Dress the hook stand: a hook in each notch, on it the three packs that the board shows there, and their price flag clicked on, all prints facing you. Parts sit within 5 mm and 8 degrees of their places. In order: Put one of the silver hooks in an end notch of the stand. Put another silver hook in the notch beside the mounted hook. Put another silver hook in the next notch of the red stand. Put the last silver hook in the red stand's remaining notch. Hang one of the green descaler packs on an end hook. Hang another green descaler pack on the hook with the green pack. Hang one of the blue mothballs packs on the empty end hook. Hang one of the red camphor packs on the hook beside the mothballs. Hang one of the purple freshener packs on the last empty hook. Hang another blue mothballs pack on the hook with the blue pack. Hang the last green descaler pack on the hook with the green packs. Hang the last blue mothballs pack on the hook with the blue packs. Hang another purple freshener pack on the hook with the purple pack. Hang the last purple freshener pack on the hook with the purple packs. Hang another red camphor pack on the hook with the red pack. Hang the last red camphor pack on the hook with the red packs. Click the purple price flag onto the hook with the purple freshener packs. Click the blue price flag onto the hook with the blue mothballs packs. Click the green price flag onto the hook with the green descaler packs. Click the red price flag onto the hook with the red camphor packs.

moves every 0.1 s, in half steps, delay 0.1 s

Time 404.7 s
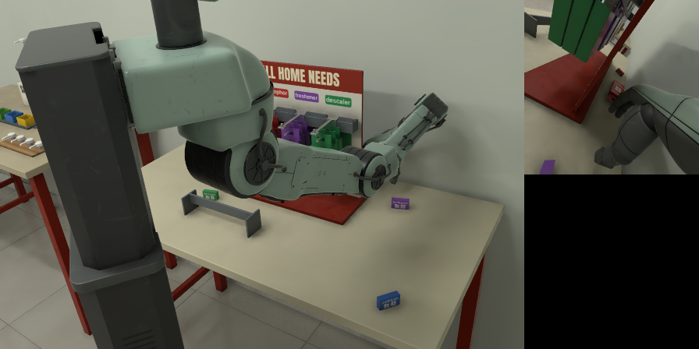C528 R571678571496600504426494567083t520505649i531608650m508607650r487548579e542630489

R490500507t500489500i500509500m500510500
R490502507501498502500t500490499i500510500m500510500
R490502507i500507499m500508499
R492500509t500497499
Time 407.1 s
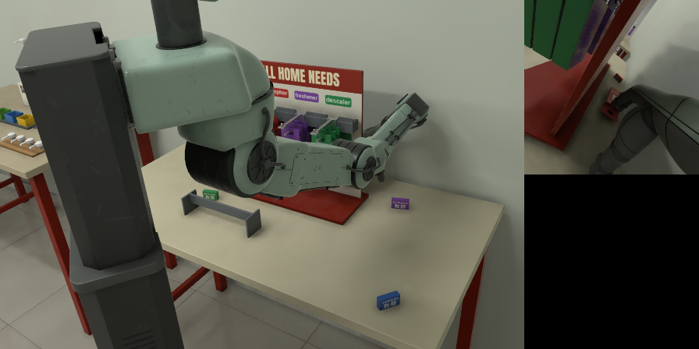C528 R560680581492600506425490565115t519487647i531625649m509626649r487548579e538628494

R492498509
R492500506503498500500
R492502506
R492502506
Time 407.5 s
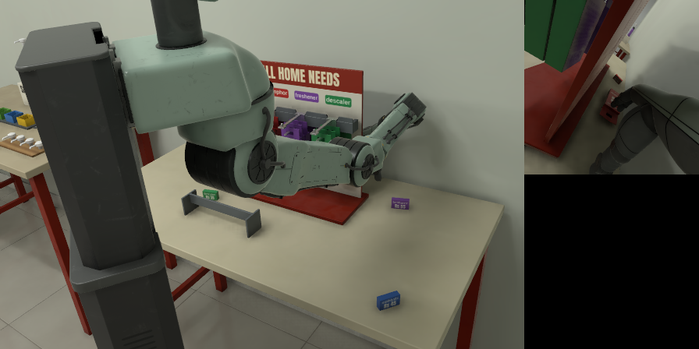C528 R558679583492599507424490564115t519487647i531625649m509626649r487548579e537627495

R493500508
R493500508
R492502506
R491504504
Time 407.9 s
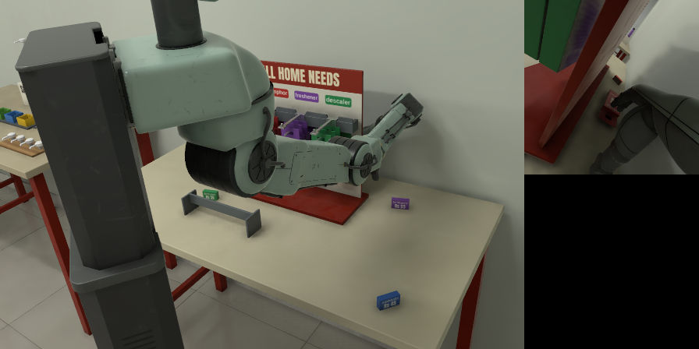C528 R557680585492599507424489564115t519487647i531625649m509626649r487548579e536627496

R491504504
R490504507501500502500
R490504507
R492504506
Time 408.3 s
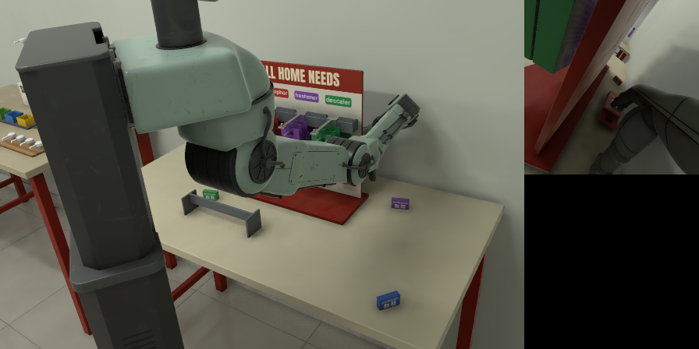C528 R554681586491599507424489564115t519487647i531625649m509626649r487548579e535627497

R492504506
R492504506
R495502504
R498502501
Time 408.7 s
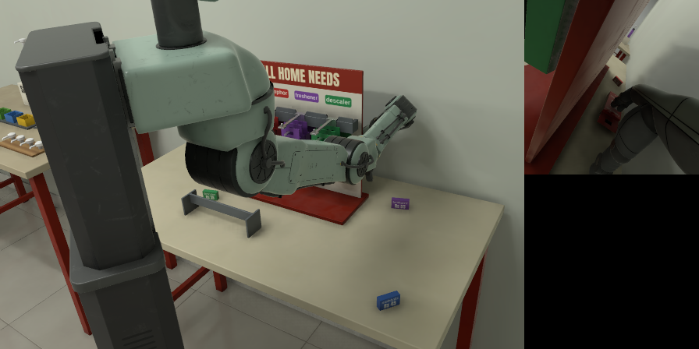C528 R553682587491599507424488564115t519487647i531625649m509626649r487548579e534627498

hold
hold
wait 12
R499502498
R499508498
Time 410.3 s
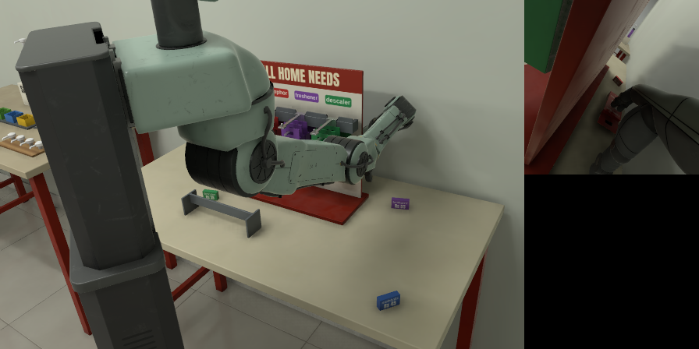C528 R553682588491599507424488564115t519487647i531625649m509626649r487548579e534627498

R500512500
R500510500
R500506500
R500506500
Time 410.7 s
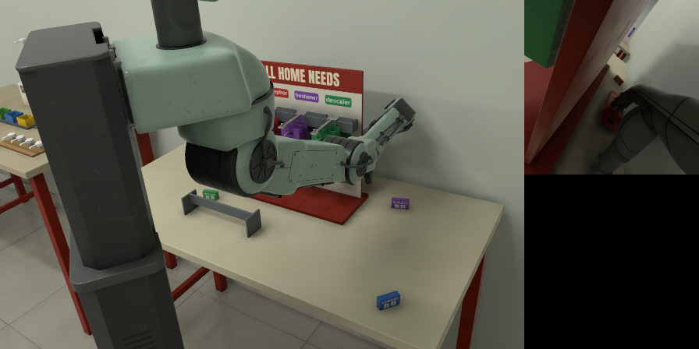C528 R552684588491599507424488564115t519487647i531625649m509626649r487548579e534627498

Rm499499501
R500504500
R503502498
R506504495
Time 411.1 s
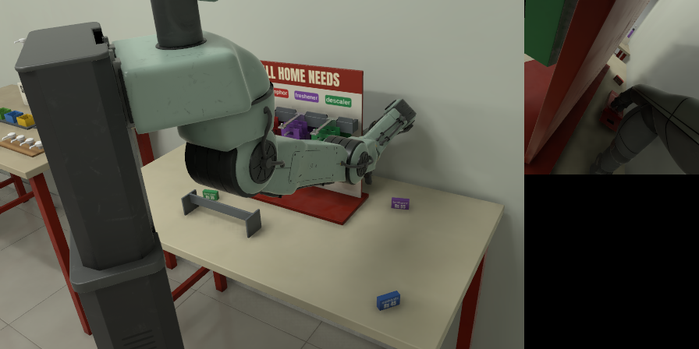C528 R552684588491599508424488564115t519487647i531625649m509626650r487548579e534627498

R510504493
R513502490
R511502492m500497501
R506502495m500496501
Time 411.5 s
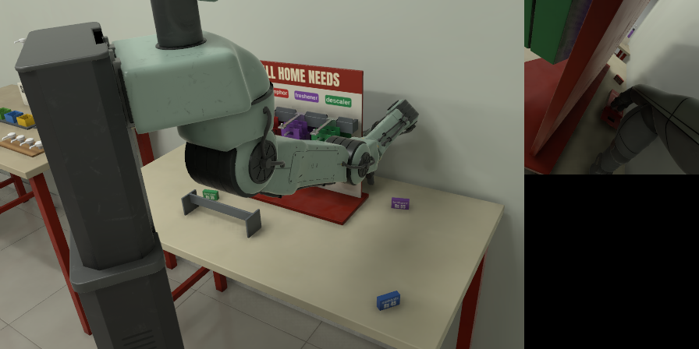C528 R554684586491599508424488564115t519487647i531625649m508628650r487548579e535627497

hold
Rm500495501
hold
R500504500
Rm500495501
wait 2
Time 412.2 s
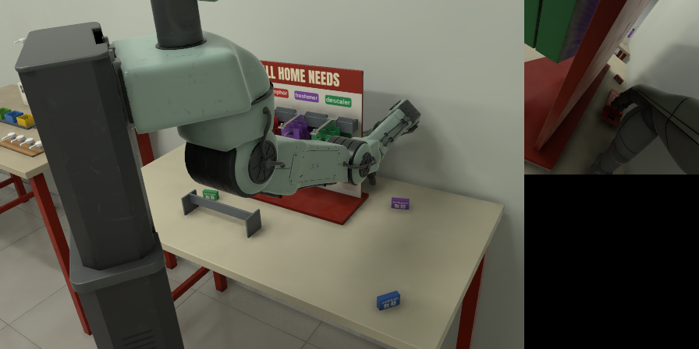C528 R555684586491599508424487564115t519487647i531625649m509625649r487548579e536627497

hold
hold
hold
Rm501495500
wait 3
R502490493
R504478489
R504482495m499501500
R500494497m499504500
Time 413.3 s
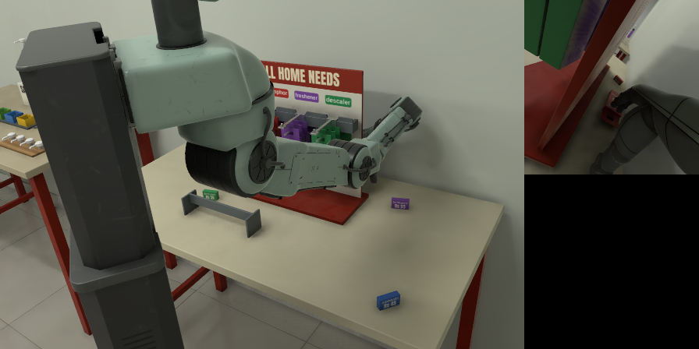C528 R556681585491599508424488564115t519487647i531625649m509622650r487548579e536628496

hold
Rm500502500
hold
Rt500499500i500502500
Rt500492497i499510496m500505497r500500506
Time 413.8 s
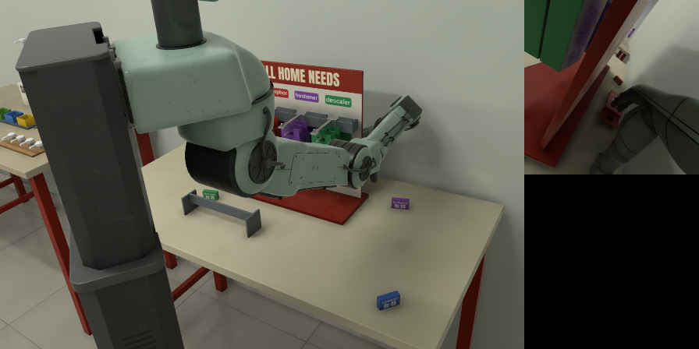C528 R556681584491599507424488564115t519487647i531625649m508625650r487548579e536628496

Rt499483492i497514492m499513492r498510530
Rt500476485i497525482m498522485r496552553
Rt500478482i498523479m498521483r495593539
Rt497487487m498512489r499593507
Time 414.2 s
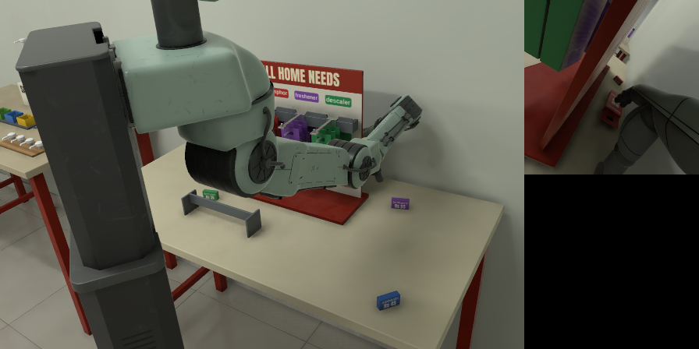C528 R556681584491599507424488564115t519465636i528646638m507643638r483579629e536628496

Rt500494493i500506492m499509492
Rr502520490
hold
Rm500501499
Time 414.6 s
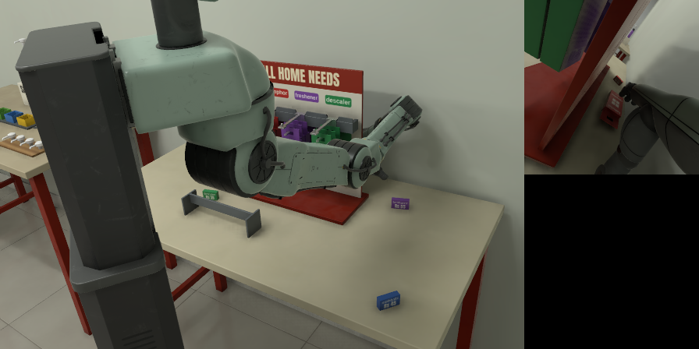C528 R556681584491599507424488564115t519456626i527655626m505655627r484656623e536628496

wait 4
Rt503502501i500501500
Rt530519511i501504499m500504501r500501500
Rt565557510i503507497m500513501r499503500
Rt575596491i506513493m500520499r496510499
Rt544618464i505509494m500522492r495514496
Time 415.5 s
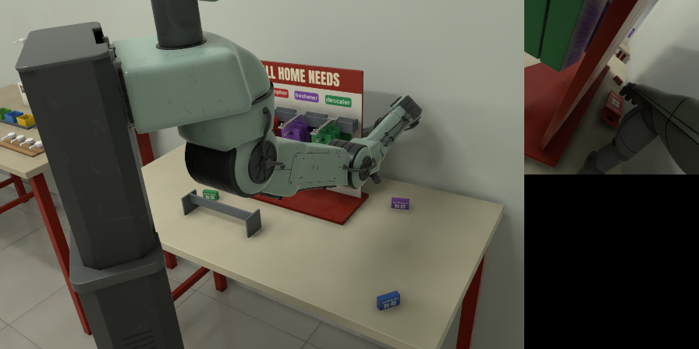C528 R556681584491599507424488564115t555478637i529660624m505662628r484657623e536628496

Rt487610453m501511496r495512495
Rt473571461i502503497m501502500
R496496498500500500500t470532483i501503497m500500501r499501498
R500498500t486510494m500502499r500501499
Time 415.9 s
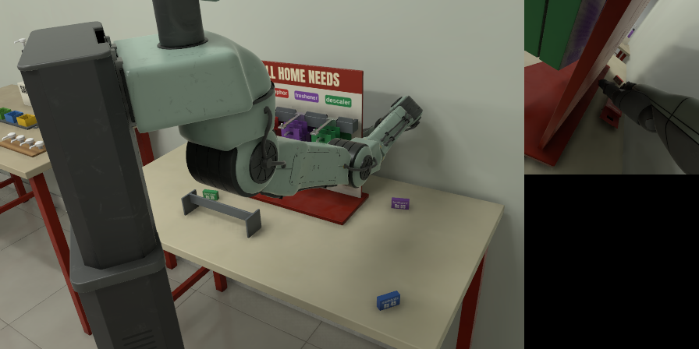C528 R556681584491599507424488564042t582615593i534670618m506682623r478674617e536628496

Rt495503499r500500499
hold
Rt500499501
Rt500499501
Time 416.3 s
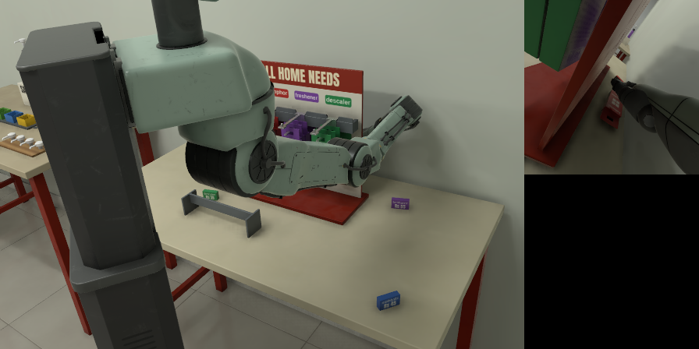C528 R556681584491599507424488564034t568625589i535671616m506684622r478673617e536628496

R500500500
R500502500t501500500
R499506498
R498508497
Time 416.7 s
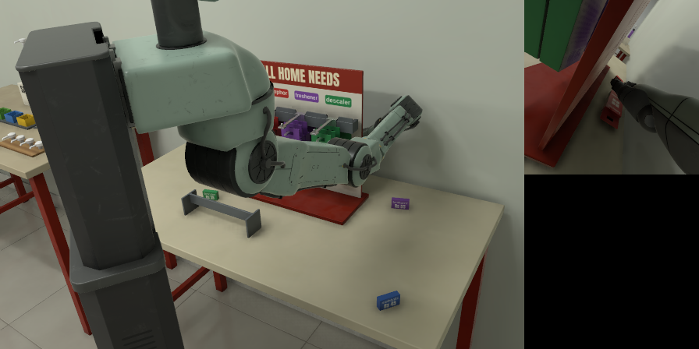C528 R556681584491599507424488564035t569624589i535671616m506684622r478673616e536628496

R499510496
R500512497
R499512498
R499512498
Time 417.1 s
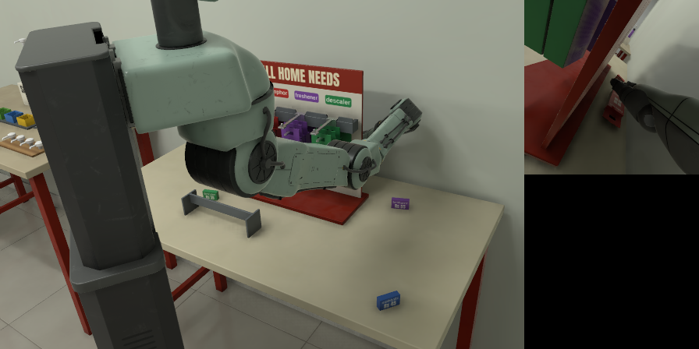C528 R555683584491599507424488564035t569624589i535671616m506684622r478673616e536629495

R499512498
R499510498
R498510497
R499510496
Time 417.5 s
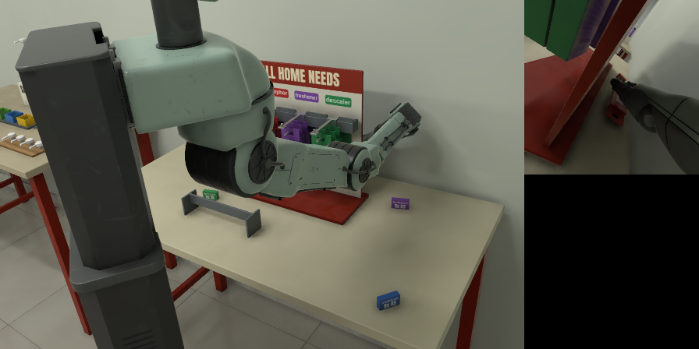C528 R555686583491599507424488564035t569624589i535671616m506684622r478673616e535630495

R500510497
R500510497
R498510497
R499510496
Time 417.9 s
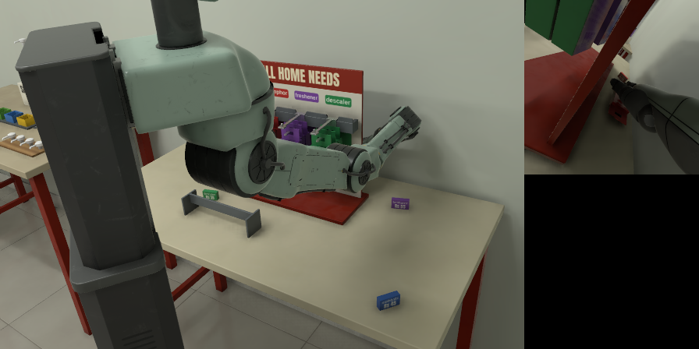C528 R555688583491599507424488564035t569624589i535671616m506684622r478673616e535631495

R500510497
R500512497500500497500
R499508498
hold
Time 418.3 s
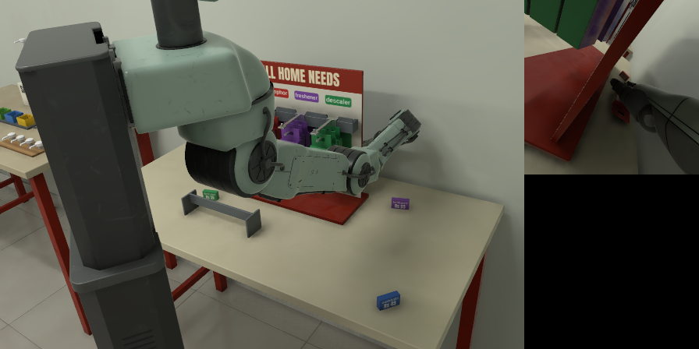C528 R555691582492599507424489564035t569624589i535671616m506684622r478673616e535632494

hold
hold
R500502500
R500508500
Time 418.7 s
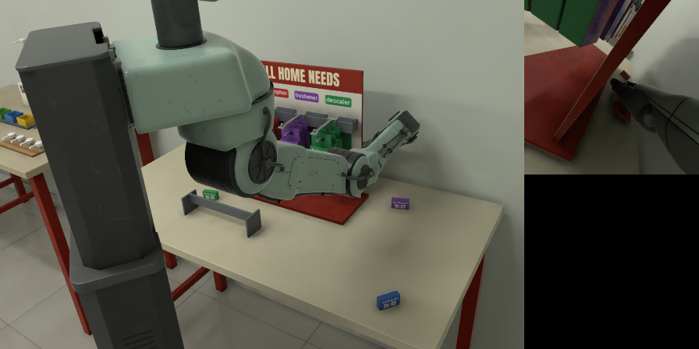C528 R555691582492599507424489564035t569624589i535671616m506684622r478673616e534633494

R500510500
R500506500
R502504499m500500499
Rm500500499
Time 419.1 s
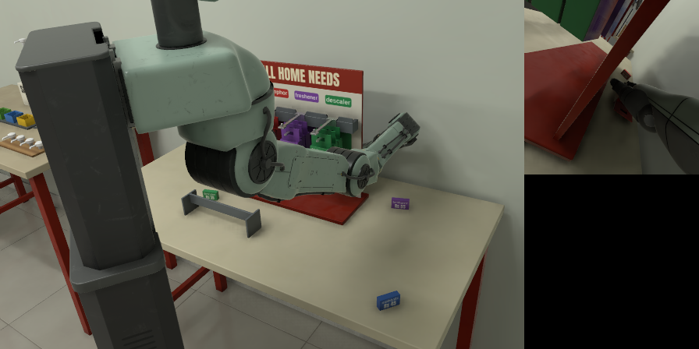C528 R555693582492599507424489564035t569624589i535671616m506685621r478673616e534632494

R500502500m500499501
hold
R502502499
R506502495m500498502
R511502492m500498503
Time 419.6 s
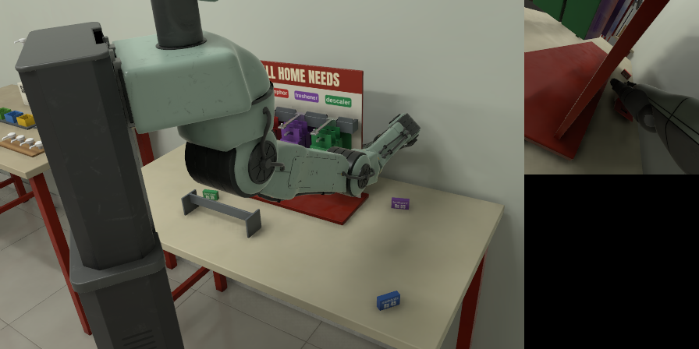C528 R555693582492599507424489564035t569624589i535671616m506685620r478673616e535632494

R514502489m500497503
R516502488m500497504
R518502487
R514502489m499497504
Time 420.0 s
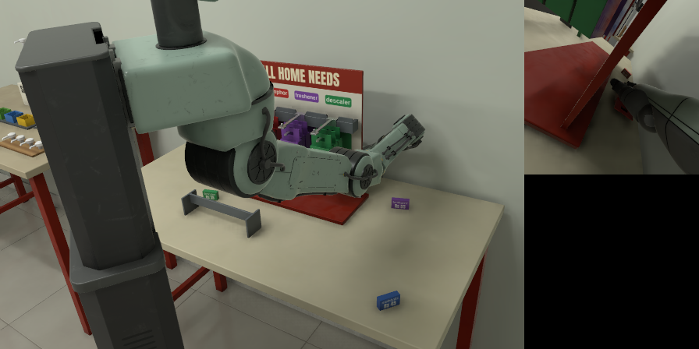C528 R558693580492599508424489564035t569624589i535671616m506685620r478673616e536632493

R508502494
Rm500497503
Rm500497503
Rm500496504
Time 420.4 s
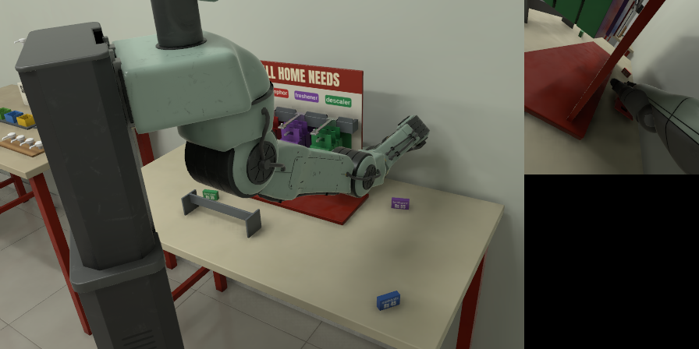C528 R560693578491599508424488564035t569624589i535671616m505685621r478673616e537632492

Rm500496505
Rm500495505
hold
Rm500495505
hold
Rm500495506
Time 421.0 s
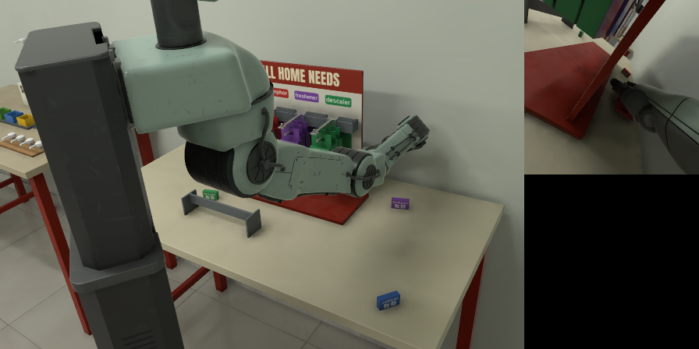C528 R560693578491599508424488564034t569624589i535671616m505684621r478673616e537632492

R505502496497500500500
R511502492
R518502487m500496505
R524502482496500498500
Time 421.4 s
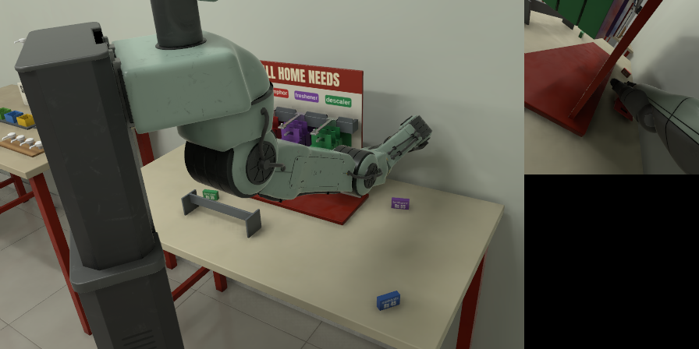C528 R561693577491599508424488564034t569624589i535671616m505683622r478673616e538631492

R527502480
R529502478m501496505
R529500478498500497500m501496504
R529496478495500494500m500497503
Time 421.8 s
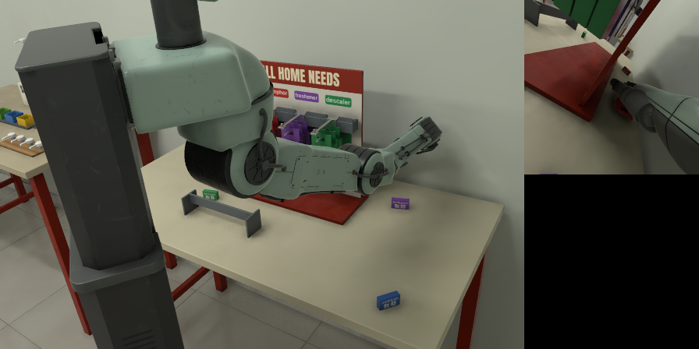C528 R568693572491599507424489564035t569624589i535671616m506684622r478673616e542629490

R529494478491500492500m500497503
R529496478490500490500m500495505
R529496478490500490500
R526496478490500490500
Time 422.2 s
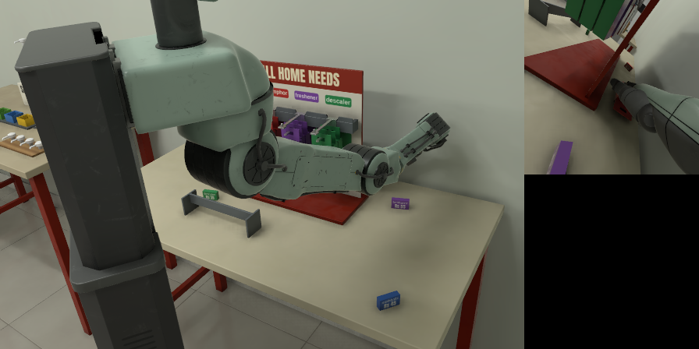C528 R573692568496600503423495564035t569624589i535671616m506685620r478673616e543629489

R527496480492500489500
R529498478489500488500m500494507
R529498478489500488500m499493508
R528498477489500488500
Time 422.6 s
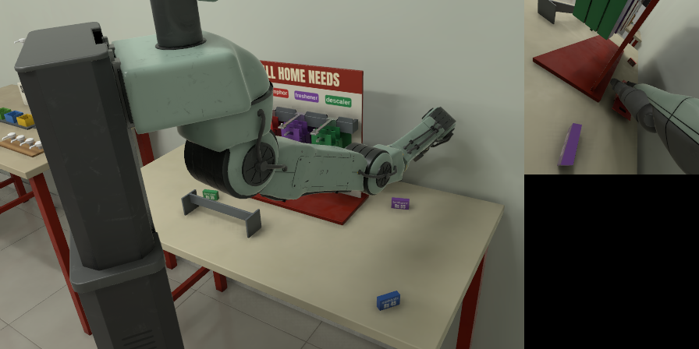C528 R580689563502600498423503564036t569624589i535671616m506686618r478673616e545628488

R523500480490500490500m499491510
R519504486491500492500m500490511
R511506492491500492500m500489512
R505506496
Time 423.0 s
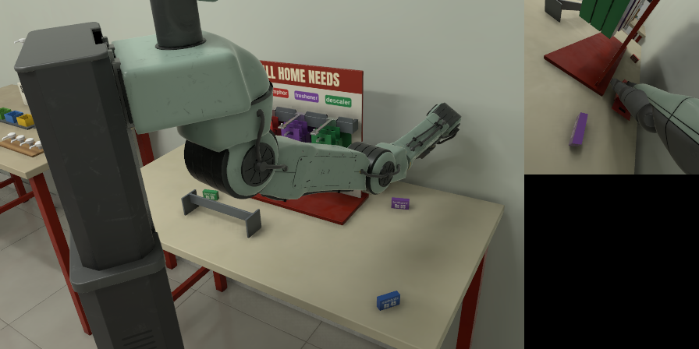C528 R584688560506600495423508563036t569624589i535671616m505687618r478673616e546627487

Rm500488513
Rm500487514
hold
Rm500486515
Rm500486515
Rm500485515
Rm500485515
hold
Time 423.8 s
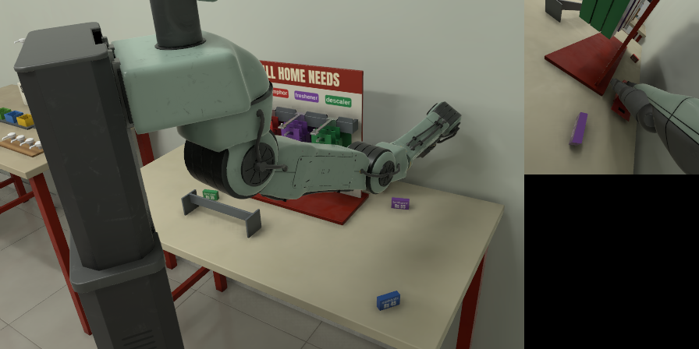C528 R584688560506600495423508563035t569624589i535671616m506685620r478673616e546627487

Rm500486515
R505512496m500485515
R510506493
R513502488490502490500m500486514
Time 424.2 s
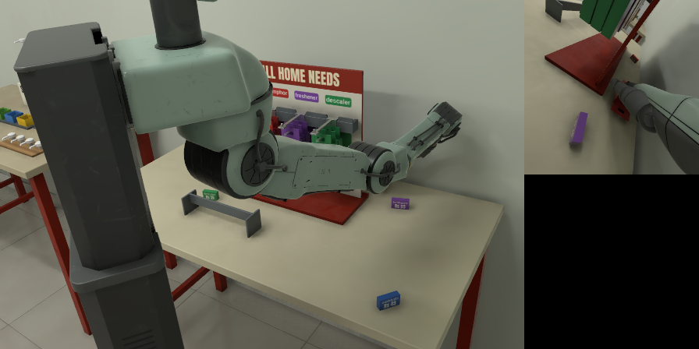C528 R585687559506600495423508563035t569624589i535671616m506684622r478673616e546627487

R520500483489502488500m500486513
R524500482489500488500
R527502480488500487500m501487512
R527502480486500488500m501489511
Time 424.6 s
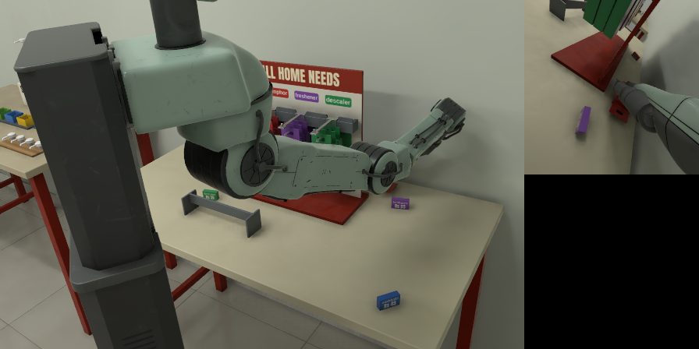C528 R589685556510599492424513563033t569624589i535671616m506681624r478673616e547627486

R529502478486500488500m500489510
R527502480488502487500
R527504480489502488500m500490510
R527504480487500490500m500490510
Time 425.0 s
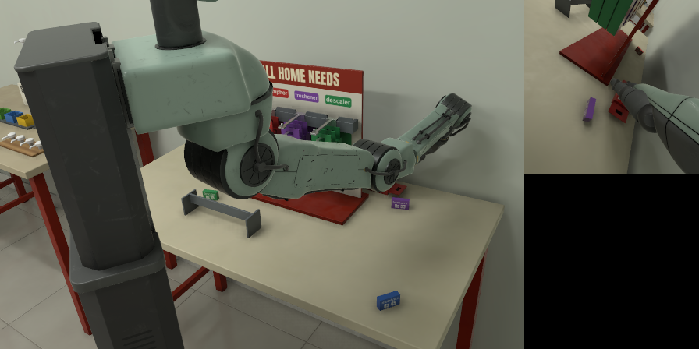C528 R594683552515598488425519563034t569624589i535671616m506682624r478673616e549625486

R527502480488500487500
R527500480488500487500m500489511
R526502478488502487500
R527502480488502487500m499490510
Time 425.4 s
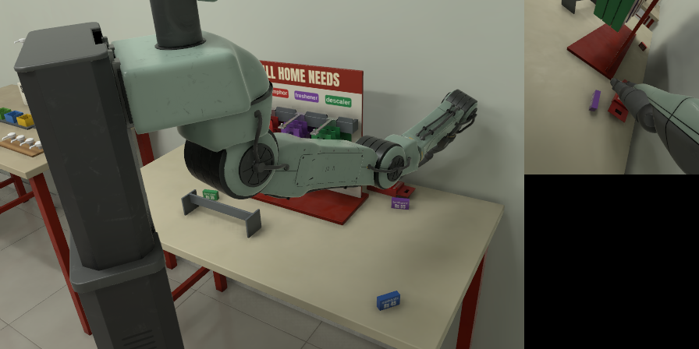C528 R600681548520597484425525562034t569624589i535671616m506683623r478673616e551623485

R526504481486500488500
R526504481486500488500
R527502480488500487500
R527502480488500487500
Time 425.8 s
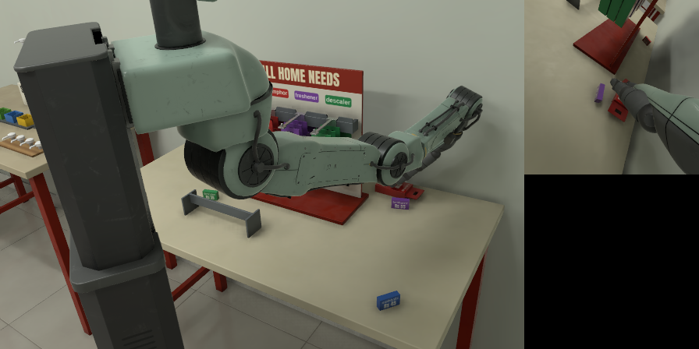C528 R605680544524595480427531560035t569624589i535671616m505684622r478673616e552621485

R527502480488502487500
R526502481488502487500
R526502481488500487500
R526504481488500487500
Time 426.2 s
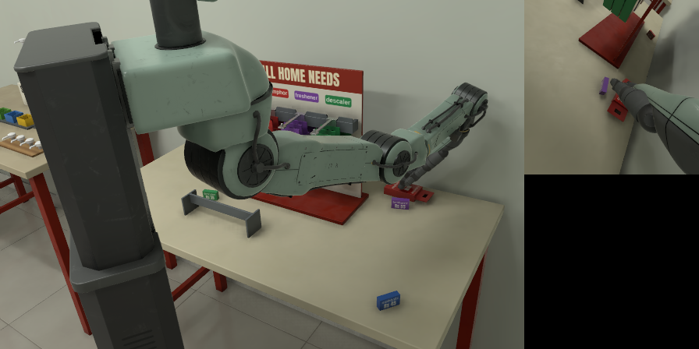C528 R610678540529593476429537559035t569624589i535671616m505684622r478673616e554620484

R522506483487502490500
R516506488488502491500
R510508493
hold
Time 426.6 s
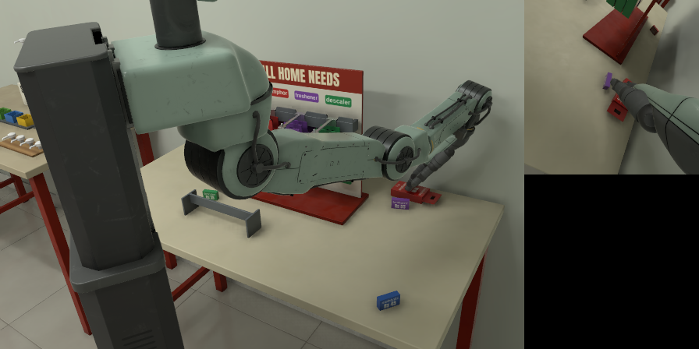C528 R614676537531591474430541558034t569624589i535671616m505684622r478673616e555618484

hold
Rm501490511
hold
hold
hold
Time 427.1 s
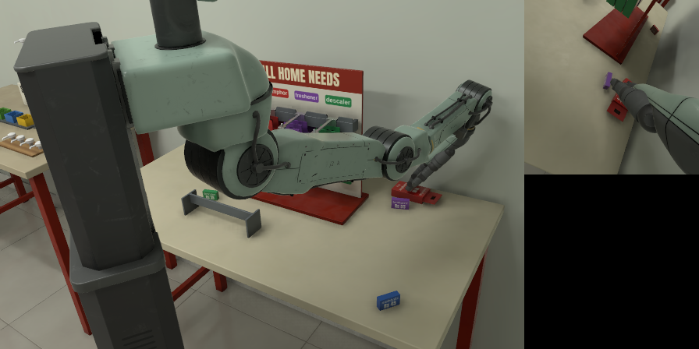C528 R614676537531591474430541558035t569624589i535671616m506684622r478673616e555618484

Rm500491510
R503510498
R503502498m500489511
R503486498m501487512e492488506
R502468499e492472506
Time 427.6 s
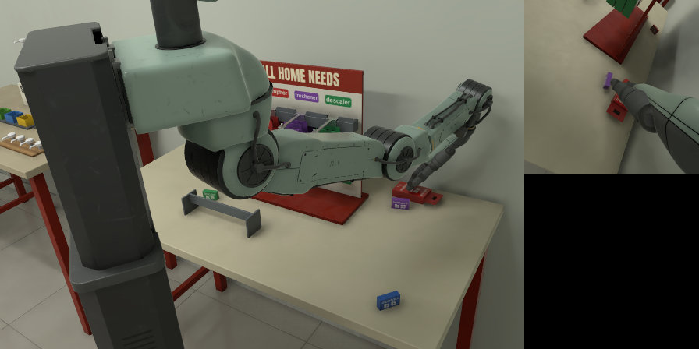C528 R614675536532591473430542558033t569624589i535671616m506680626r478673616e555618484

R498458501e492464506
R498458501m500509492e495462504
R500462500m499511489e497462502
R501464502m499509490e498464501
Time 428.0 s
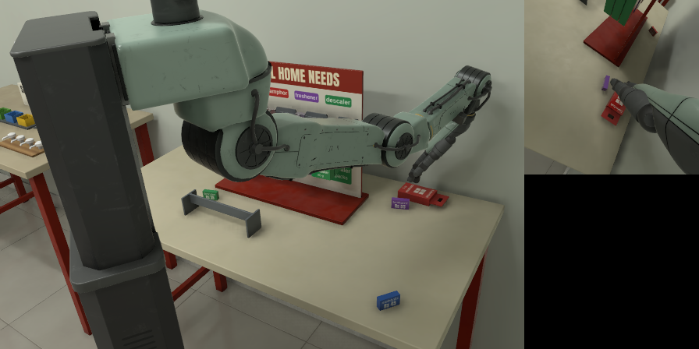C528 R615666536534590471431545557031t569624589i535671616m506677629r478673616e554610484

R500468500e498468501
R500474500m500502498e497470500
Re497476500
R500498500
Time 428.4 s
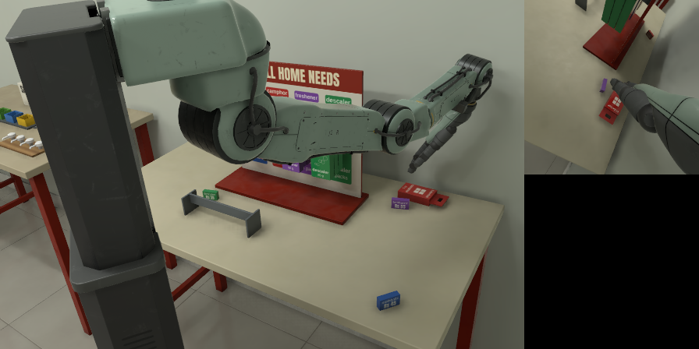C528 R615660536534589470431545557034t569624589i535671616m506684622r478673616e554603485

hold
hold
hold
hold
Rt511492505i499495507m500497503r500499502
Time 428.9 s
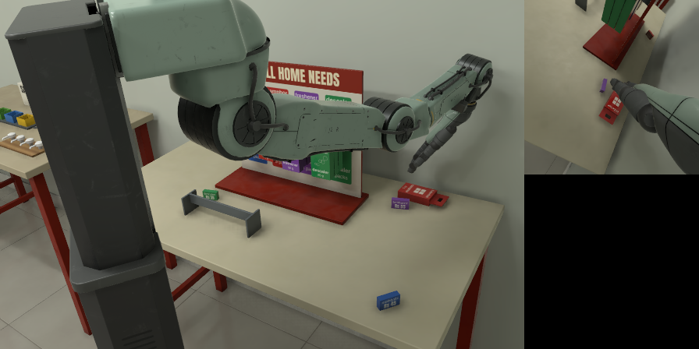C528 R615660536534589470431545557034t569624589i535671616m506684622r478673616e554601485

Rt526464522i498483517m501484514r501474520
Rt517430544i497465528m502469522r505412522
Rt478403552i497464524m502455521r508384479
Rt434402536i499477513m501460513r507414444
